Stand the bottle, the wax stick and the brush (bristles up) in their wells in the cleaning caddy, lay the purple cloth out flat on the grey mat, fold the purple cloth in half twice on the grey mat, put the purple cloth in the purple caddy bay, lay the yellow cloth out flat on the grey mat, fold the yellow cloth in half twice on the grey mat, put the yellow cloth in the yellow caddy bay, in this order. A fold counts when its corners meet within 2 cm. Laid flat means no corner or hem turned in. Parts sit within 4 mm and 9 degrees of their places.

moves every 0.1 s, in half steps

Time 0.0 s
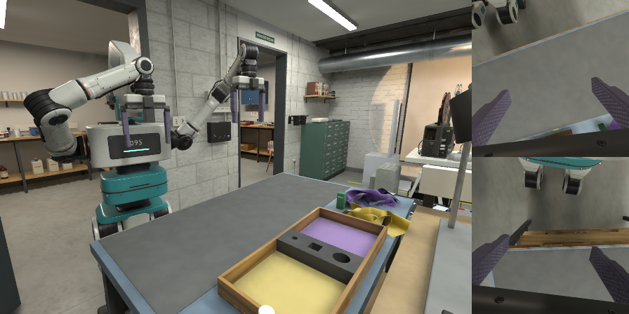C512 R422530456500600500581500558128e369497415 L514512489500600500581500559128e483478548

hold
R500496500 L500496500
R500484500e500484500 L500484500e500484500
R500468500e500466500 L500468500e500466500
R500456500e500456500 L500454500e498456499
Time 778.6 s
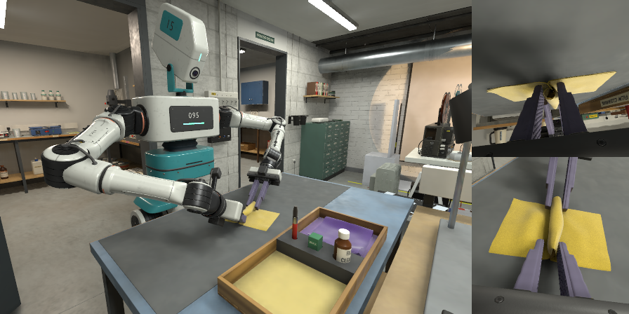C512 R504587425537557573589500455022e406529375 L516587445462557427589501454022e557521562

hold
hold
R500506500500500500504
L500506503500500500504
hold
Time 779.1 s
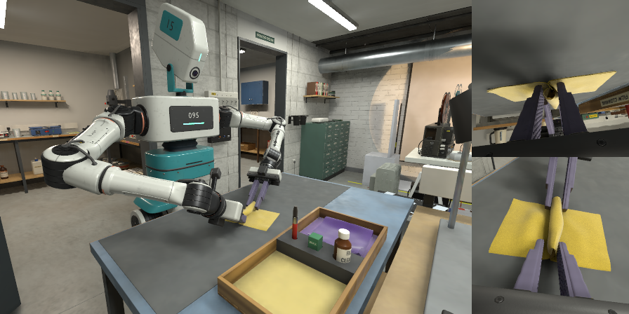C512 R504587425537557574589500455022e406529375 L516587445462556427589500454022e557521562

hold
R497506500499500502496
L499506502503502500504
L499506502503502500495
hold
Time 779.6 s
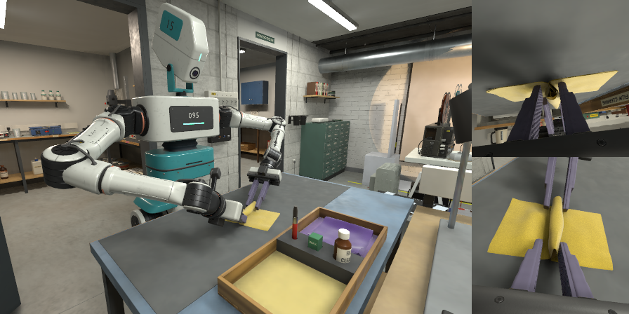C512 R504587425537557573589500455026e406529375 L515587445462556427589500454026e557521562

hold
R500506500
hold
hold
R500500500499500502504 L502500501
R500494500 L500494503
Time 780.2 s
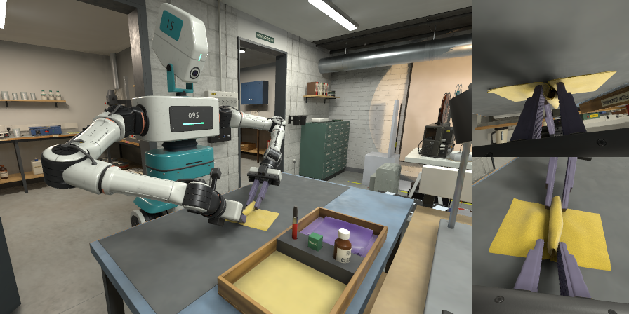C512 R504587425537557573589500455022e406529375 L516587445462557427589500454021e557521562

L502494501502500501505
hold
R500500500500500500504
R500500500500500500497
L500500500498500499497
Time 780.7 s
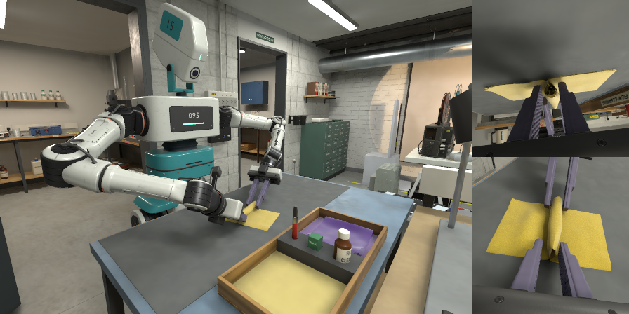C512 R504586425537557573589500455026e406529375 L516586445461557428589501454026e557520562

hold
L499500502500498500507
hold
hold
hold
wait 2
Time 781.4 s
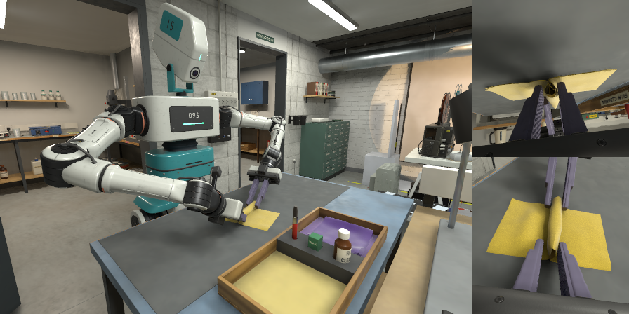C512 R504586425537557573589500455023e406529375 L516586445462557427589501454023e556520563

R500500500500500500519 L500500500500502500519
hold
L500500500500500500500
hold
hold
